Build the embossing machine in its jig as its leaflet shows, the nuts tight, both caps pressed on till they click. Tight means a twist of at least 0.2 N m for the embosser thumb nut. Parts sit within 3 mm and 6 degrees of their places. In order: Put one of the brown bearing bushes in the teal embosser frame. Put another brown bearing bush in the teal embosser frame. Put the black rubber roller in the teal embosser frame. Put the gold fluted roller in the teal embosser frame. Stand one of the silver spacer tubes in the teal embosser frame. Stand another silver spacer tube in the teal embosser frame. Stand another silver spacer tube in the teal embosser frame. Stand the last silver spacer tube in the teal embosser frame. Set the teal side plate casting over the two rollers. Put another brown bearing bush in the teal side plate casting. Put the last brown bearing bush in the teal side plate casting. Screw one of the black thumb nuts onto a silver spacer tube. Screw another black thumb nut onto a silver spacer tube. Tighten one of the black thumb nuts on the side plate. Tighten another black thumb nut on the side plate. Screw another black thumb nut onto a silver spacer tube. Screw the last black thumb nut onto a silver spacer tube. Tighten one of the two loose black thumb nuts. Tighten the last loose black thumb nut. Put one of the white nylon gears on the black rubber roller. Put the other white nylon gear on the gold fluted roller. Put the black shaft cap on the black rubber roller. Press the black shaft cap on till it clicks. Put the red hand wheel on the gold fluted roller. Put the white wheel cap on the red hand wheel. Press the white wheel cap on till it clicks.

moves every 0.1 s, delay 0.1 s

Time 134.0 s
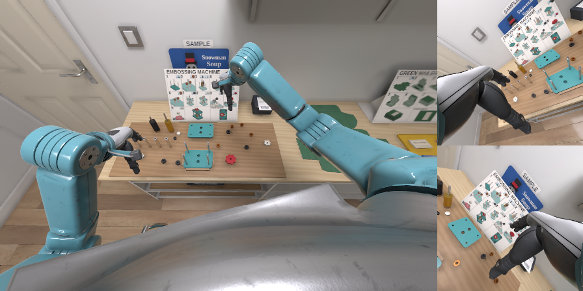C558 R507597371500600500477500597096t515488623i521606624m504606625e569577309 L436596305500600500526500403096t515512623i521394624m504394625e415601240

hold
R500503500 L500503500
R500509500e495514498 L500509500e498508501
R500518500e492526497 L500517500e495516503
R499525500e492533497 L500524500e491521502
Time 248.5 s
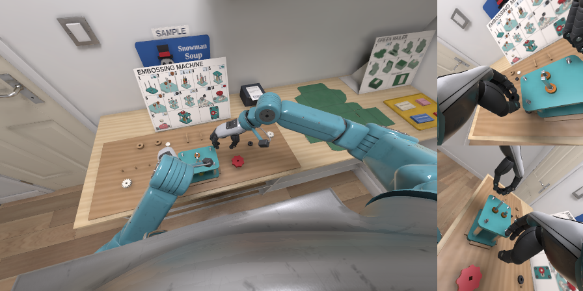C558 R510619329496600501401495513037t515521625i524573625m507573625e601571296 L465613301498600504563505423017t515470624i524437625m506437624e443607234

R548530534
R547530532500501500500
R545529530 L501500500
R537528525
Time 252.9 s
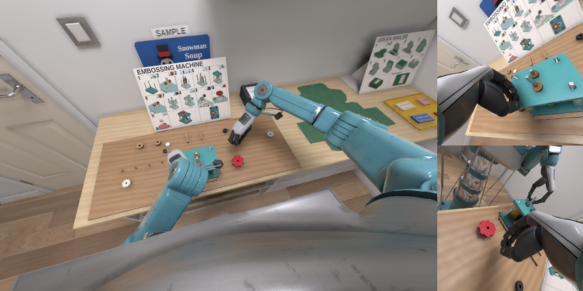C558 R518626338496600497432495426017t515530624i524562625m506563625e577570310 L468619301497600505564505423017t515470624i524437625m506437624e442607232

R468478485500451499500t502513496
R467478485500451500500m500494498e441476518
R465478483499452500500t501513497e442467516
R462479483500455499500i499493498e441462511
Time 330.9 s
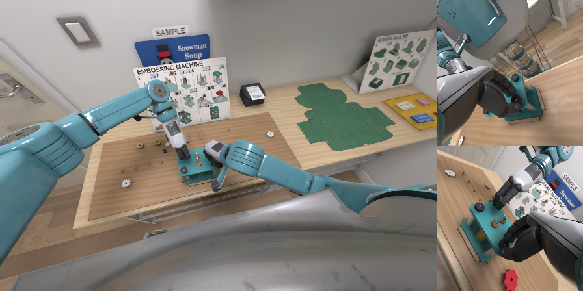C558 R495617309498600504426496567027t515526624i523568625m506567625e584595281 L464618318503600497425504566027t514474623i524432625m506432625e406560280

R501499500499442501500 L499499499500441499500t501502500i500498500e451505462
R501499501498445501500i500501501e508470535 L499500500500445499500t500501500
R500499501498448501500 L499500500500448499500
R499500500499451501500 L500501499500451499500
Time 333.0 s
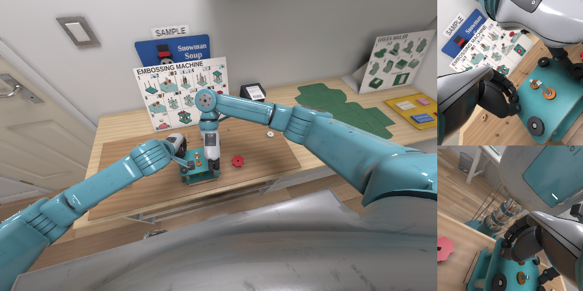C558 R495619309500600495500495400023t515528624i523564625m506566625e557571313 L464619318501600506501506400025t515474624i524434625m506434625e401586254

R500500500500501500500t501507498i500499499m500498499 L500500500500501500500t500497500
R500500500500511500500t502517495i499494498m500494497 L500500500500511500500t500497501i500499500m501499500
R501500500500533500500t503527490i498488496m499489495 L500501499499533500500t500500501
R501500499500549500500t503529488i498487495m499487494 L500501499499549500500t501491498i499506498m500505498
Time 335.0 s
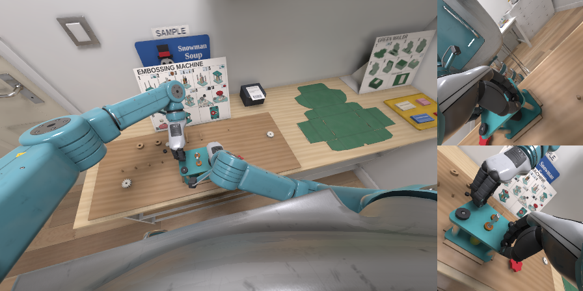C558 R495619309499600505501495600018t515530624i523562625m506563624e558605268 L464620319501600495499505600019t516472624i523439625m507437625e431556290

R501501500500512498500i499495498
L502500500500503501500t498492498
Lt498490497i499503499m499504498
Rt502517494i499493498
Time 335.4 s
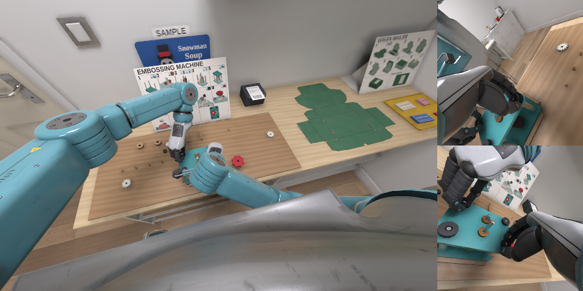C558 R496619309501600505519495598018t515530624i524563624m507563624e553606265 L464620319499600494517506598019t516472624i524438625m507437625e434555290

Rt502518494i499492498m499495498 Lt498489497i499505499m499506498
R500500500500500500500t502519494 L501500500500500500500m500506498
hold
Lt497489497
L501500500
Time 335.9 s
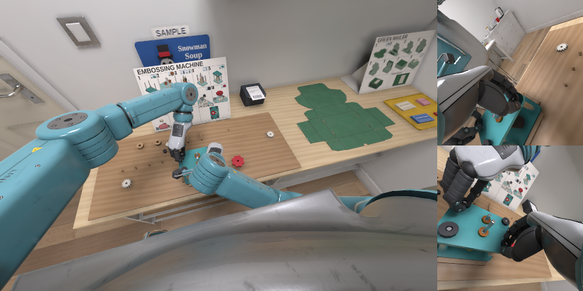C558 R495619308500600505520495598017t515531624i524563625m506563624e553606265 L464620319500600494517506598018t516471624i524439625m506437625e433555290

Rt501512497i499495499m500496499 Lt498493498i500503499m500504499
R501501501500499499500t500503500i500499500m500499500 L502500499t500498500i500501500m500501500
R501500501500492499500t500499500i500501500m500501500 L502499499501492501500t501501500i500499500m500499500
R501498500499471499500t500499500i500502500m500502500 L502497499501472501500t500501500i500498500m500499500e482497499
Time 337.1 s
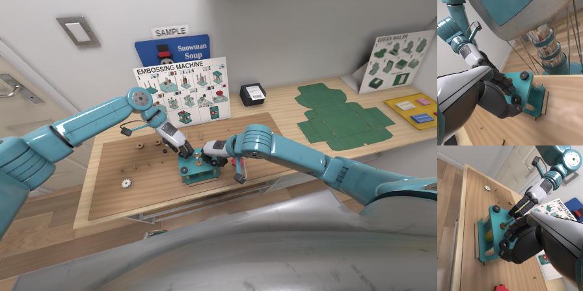C558 R495617309496600503404496527029t516524624i524569625m506569624e590586290 L463617318504600498403504525032t515477625i524430626m507430626e394560272

R500500501499449501500m501501500 L499501499500449500500
R500501501499452500500e480487525 L500502498500452499500e479502475
R500500500499454500500m501501501 L502501498501455499500e489519475
R500501500499453500500 L502501498501455499500e502539472
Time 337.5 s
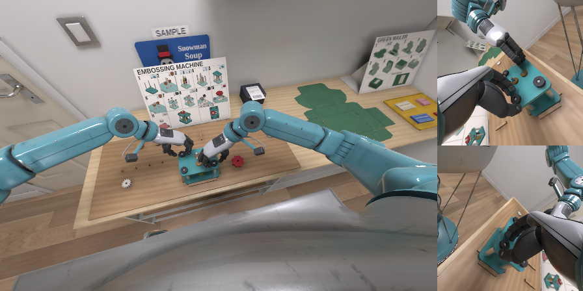C558 R495617309496600499409496458031t516524624i524570625m506570625e583579301 L463618318504600501410504456032t515477625i524430626m507430626e385562261

R500502500499450500500 L501502499501451500500e514549474
R499502501499447500500 L500503500501446500500
R499503500500444499500 L500503501501443500500
R499504500500448499500e451484516 L501503501501447500500
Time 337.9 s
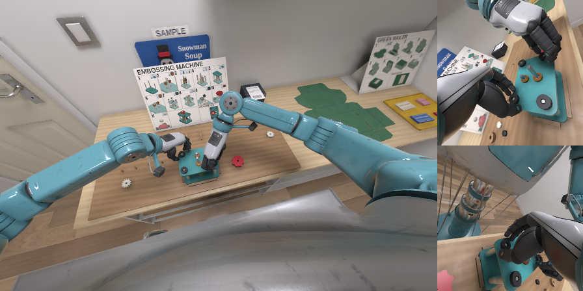C558 R495618309497600495459495409031t516524624i524570625m507571625e565575310 L464619317502600504461505408032t515477625i524430626m507430626e394580254

R500503500500467499500e469487510 L501502500501466500500
R500501501
L500500500500497501500
hold
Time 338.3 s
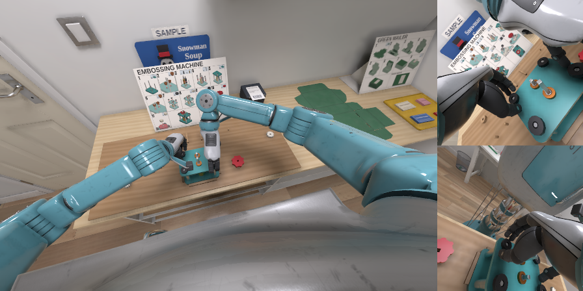C558 R495619309500600495498495400031t516524624i524570625m507571625e557572312 L464620318501600506500506400032t515477625i524430626m507430626e401586254

hold
Rt500499501m500499500 Lt500499500i500501500m500502500
Rt500504501i500496501m500495500 L500501500500501500500t500494500i500506500m500506500
Ri500496500m500495500
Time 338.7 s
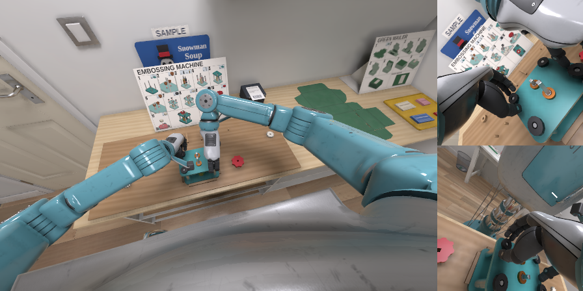C558 R495619309500600495497495400030t515524625i524569625m507569626e557572312 L464620318501600506500506400028t515475625i524431626m507432626e401586254

Rt500506500i500495500m500494500 L499501500t500495500i500506500m500506500
Rt500502499i500498499m500499499 L499500500500501500500t500498499i500501499m500502499
R500500500500501500500t500509498i499495499m499496499 Lt501491497i499504498m499505497
R500500500500505500500t501517495i499491498m499492497 L500500500500505500500t501488496i499505498m499506497
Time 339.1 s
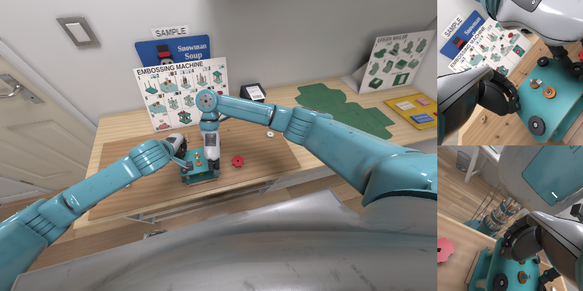C558 R495619309500600495497495400021t516529624i524564625m507565625e557572312 L464620318501600506499506400020t515471624i524436625m506435625e400586254

R500500500500524500500t502525491i498488496m499488495 L500500500500524500500t501487496i499506498m500507497
R500500499500544500500t502524491m500488495 L500500500499544501500t501485495i499507498m500508497
R501500499500553500500t502522492 L500500499499553500500t501483495i499508498m500509497
R501500499500553501500t502520493i498491497m500490496 L500500499500554499500t501479493i498510497m499511496
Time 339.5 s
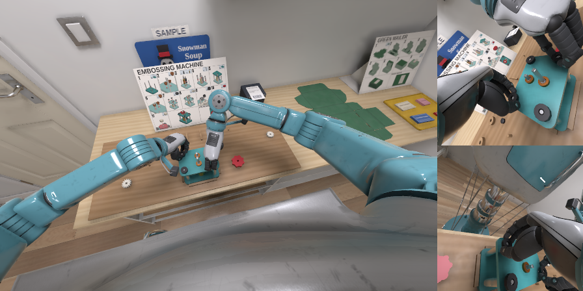C558 R495620309498600496448496414017t515531624i524562624m506564625e571576308 L463620318502600504450504413017t516469623i524437624m506436625e390577254

R500500500500551501500t502518494i498492498 L500500500500551499500t502477492i498511497m500512495
R500499500500548501500t502517495i499492498m499491497 L500500500500548499500t502479492i498510497m500511495e495470522
R500500500500547500500t502515495i499493498m499492497 L500500501499547499500t502481493i499509497m500510496
R500500500500548500500t502514496m500492497 L501500501499548499500t502482494i499508498m500509497
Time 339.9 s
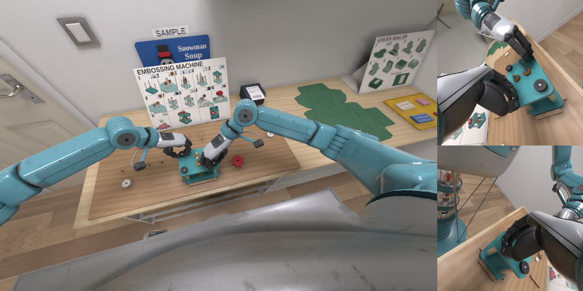C558 R495619309496600499405496468017t515531624i524562625m506564625e587579299 L463620318504600501406505466017t515469623i523437625m506437625e388565262

R500500500500550500500t502513496m500493497 L501500500500550499500t501483495i499507498m500508497
R500501500500553501500t501512497i498494499m500493498 L502500500500554500500t500484495
R500501500500556501500m500494498 L502500500500557500500t500485495i499506498m500507497
R500500500500558501500t501511497i499494498 L502500500499559500500t500486495
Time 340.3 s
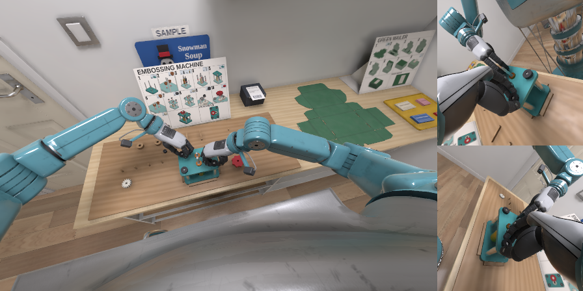C558 R495619309496600502409495540018t515530624i524562625m506564625e590588288 L463620319505600498408505538017t516469624i524437625m506437625e401564275

R500501501500559500500 L502500499499559500500t500486496m500506498e554484537
R500501501500559500500t502509497i499495498m500495498 L502500499500559501500
R501500501500559499500t502509498i499496499 L502500499500558501500t500485495
R501500501500558499500 L502500499500558501500
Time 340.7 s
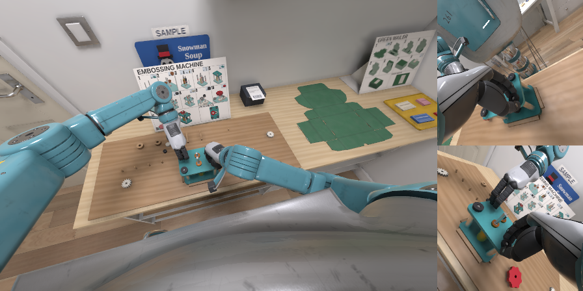C558 R495619309498600504469495595018t516530624i524562625m506563625e571602274 L463620319502600495466505594017t516470624i524438625m506437625e423558287

R500500501501554499500t501513496i499494498e436514472 L502500499500555501500e541489511
R500500500501535499500 L502500499500536502500
R501500500501514499500 L501500498500515502500
hold
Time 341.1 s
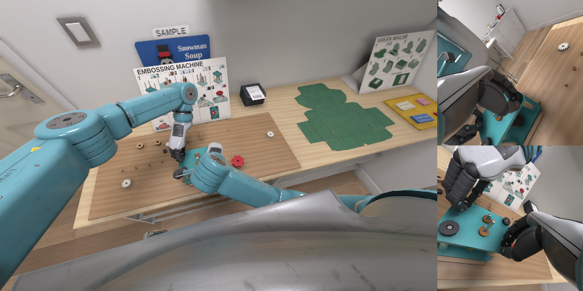C558 R495619308500600505520495598018t516530624i524562625m506563625e554606266 L464620319499600495517505598017t516470624i524437625m506437625e434555290

R501500500500500499500
Lt499484495
Rt501513496i498493498m500495498
Rt500508498i499496499m500497499 Lt499490497i499504499m500504498
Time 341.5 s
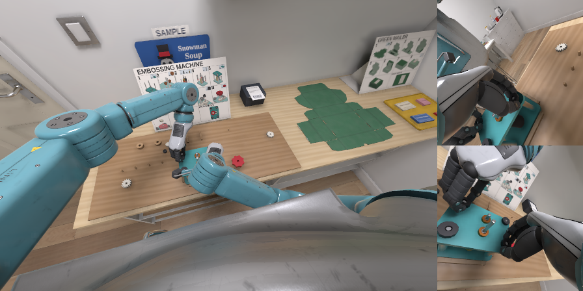C558 R495619308501600505521495598018t516530624i524562625m506563625e553606266 L464620319499600495517505598017t515470624i524437625m506437625e433555290

Rt500501500i500499500m500499500 Lt500498500i500501500m500501500
R501499500500490500500t500499500i500501500m500501500 L501499498499491500500t500501500i500499500m500499500
R501497501500469500500t500499500i500502500m500502500 L501497499500470500500t500501500i500498500m500498500e481498498
R501496501500450500500t500498500i500502500m500502500 L500496499500452500500t500501500i500497500m500497500
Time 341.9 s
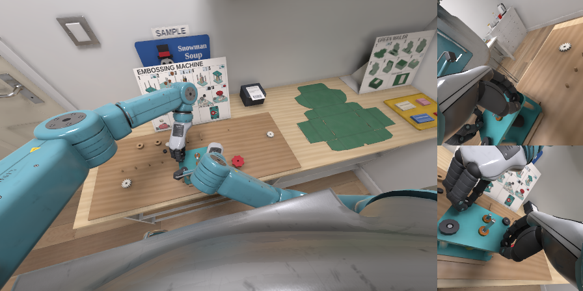C558 R496619309500600505503495600021t516528624i525564625m506564625e558606267 L464619319500600495499505600022t515473624i524436625m506436625e430555290

R501495500500442500500t499498500i500502500m500503500 L499496500500443500500t501501500i500497500m500497500e450503487
R500496499500440500500t499496500i500505500m500505500 L499497499499442500500t501503499i500497500m500496500e445510479
R500497499500440501500 L499497499499442500500
R500497500500440501500i499503500 L499498499500441499500t500502500i500498500m500497500
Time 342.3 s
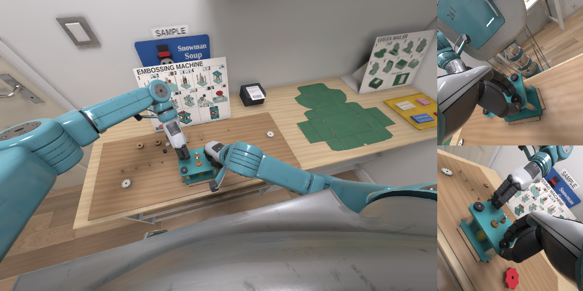C558 R495618309498600504429496570030t516524624i525569625m506569625e581597279 L464618318503600496427505569028t516475623i524432625m506432625e410558283

R501498500499441501500 L499499499500441499500i500498500
R500498500499443501500i499501500 L499499499500443499500t499501501e454502463
R500498501499447501500i500501500 L499500499500448499500
R500498501499451502500e491480528 L499501499500451499500
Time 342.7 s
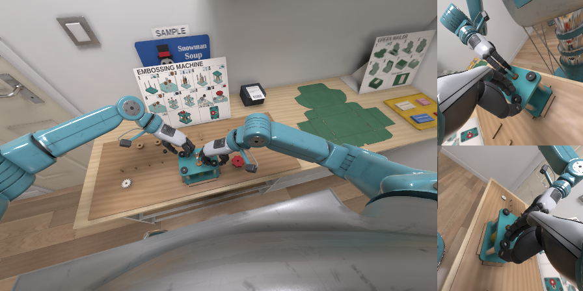C558 R495618309497600501400497499032t515523624i524570625m506570625e589583294 L463618318504600499400504496031t515476624i524431625m506430625e391559269

R500499501499453501500 L500501498500454499500i500499500e479502476
R499500500499454501500 L502500498501456499500e489518475
R499500500499453501500 L503501498501455499500e501538473
R499502500499450500500 L501503499500450500500e513549474
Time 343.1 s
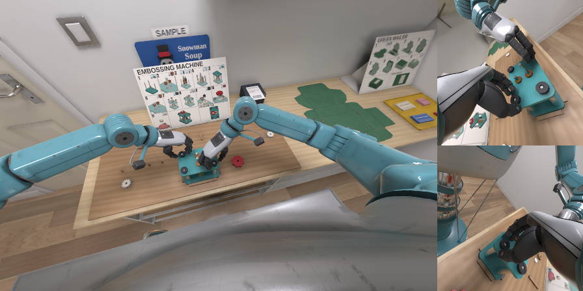C558 R495618309496600497422495437032t515523624i524570625m506570625e580578304 L464618317504600502423505437032t515477624i524430625m506430625e386566259

R499502501500447500500 L500503500500446500500
R499503501500444500500 L500503501501443500500
R500504500500448500500 L500503501502446501500
R500502500500467499500e470489509 L500502501501465501500
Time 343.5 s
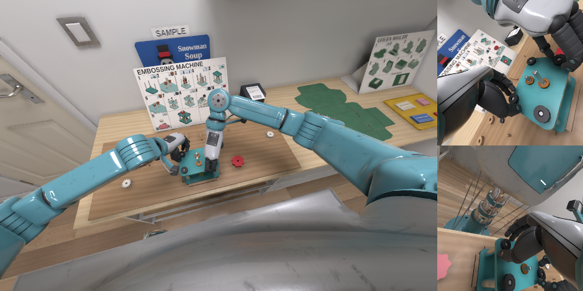C558 R495619309498600495487494401032t515523624i524570625m506570625e560574311 L464620318502600505488505401032t515477624i524430625m506430625e397583254

R500501500
hold
L500500499
Rt500501500 Li500499500
Rt500505500i500496500m500495500 Lt500495500i500503500m500505500
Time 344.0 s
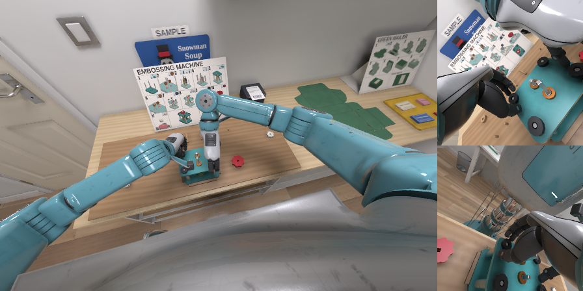C558 R495619309500600495498495400032t515523624i524570625m506570625e557572312 L464620318501600505500505400032t515477624i524429625m506430625e401586255

hold
Rt500505500i500495500 L500501500500501500500t500495500i500504500
R500500500500501500500t500504500i500495500m500496500 Lt500496500i500504500m500504500
Rt500501500i499500500m500499500 Lt500497500
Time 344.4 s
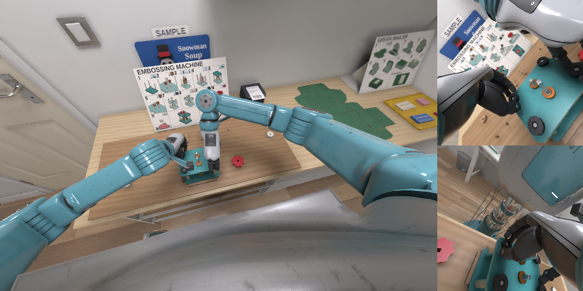C558 R495619309500600495497495400022t515528625i524565625m506565625e557572312 L464620318501600505499505400022t515471624i524434625m506435625e400585255

R500500500500501500500t501513496i499495498m500494497 L500500500500501500500t500501500i500504500m500499500
R500500500500515500500t502524491i499491496m499490495 L500500500500515500500t501493498i499502499m500504498
R500500499500537500500t502526490i499489496m499488495 L500501500500537500500t502481494i499507498m499509496
R500500499500551501500m499487495 L500501500500551500500t502480493m499510496
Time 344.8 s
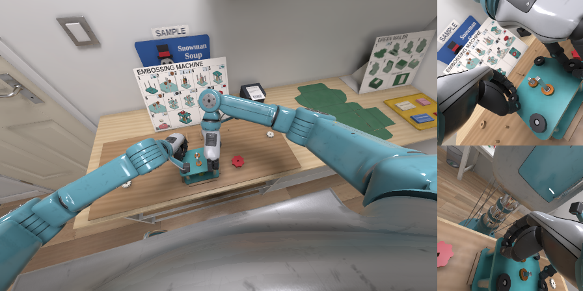C558 R495619309499600496473495404017t516531624i524563624m506564624e564574311 L464620318501600505475505403018t516470624i524437624m506436625e395582254

R500500499500554501500 L500500500499554499500t501479493i499508498m500510497
R500499499500552501500t502523492i498491498m500488496e547507481 L500500500499552499500t501478492i498509497m500511496
R500499500500549501500t502522492m500489496 L500499501500549499500t501478492e491466521
R500500500500547501500t501520493i499492498m500490496 L500500501500547499500t501479493i499507498
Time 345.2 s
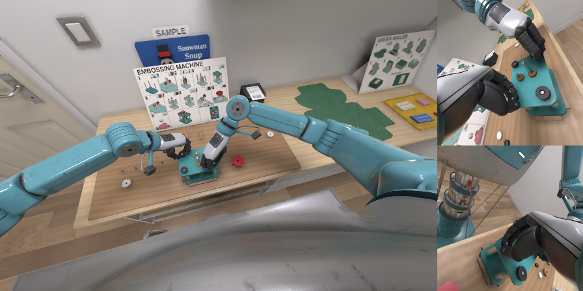C558 R495619309496600498415496447017t516531624i523563625m506564625e583577303 L463620318504600502417504445016t516469624i523438624m506437625e387567259

R500500500499548500500t501518494i499493498m500491496 L500500501500548499500t501480493m500510496
R500500500499549500500t501516495i499494498 L501500501500550499500t500481494i499506498m500509497
R500501500500551500500t501514496i499495499m500492497e510521471 L501500501499553499500t499483494m500508497
R500501500500555500500t501513496m499493497 L502499501499556500500t499484494i499505498m500507497
